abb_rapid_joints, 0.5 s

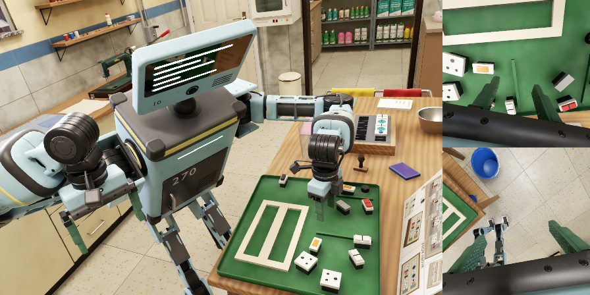R joints 164 68 -96 112 -60 115 -130, 380 -359 337, 0 0 -100, 0 -100 0, 110. L joints 114 41 -81 108 87 -96 77, 490 178 99, 1 0 -100, -16 99 0, 58. Torso joints 367. Base. Camera 947 -443 757, -73 49 -48, 62 77 -16
T_ROB_R: MoveAbsJ [163.8,67.8,-96.4,111.6,-60.3,115.2,-130.4], vmax, fine, tool0;
T_ROB_R: g_MoveTo 110.0;
T_ROB_L: MoveAbsJ [114.4,40.8,-81.4,108.4,87.0,-96.0,76.5], vmax, fine, tool0;
T_ROB_L: g_MoveTo 57.7;
Set_torso [367.1];
Set_base [0.0,0.0,0.0];

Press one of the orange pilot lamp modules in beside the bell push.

T_ROB_L: MoveAbsJ [111.8,29.0,-82.6,100.1,83.1,-94.4,88.7], vmax, fine, tool0;
Set_base [-0.1,0.1,0.0];
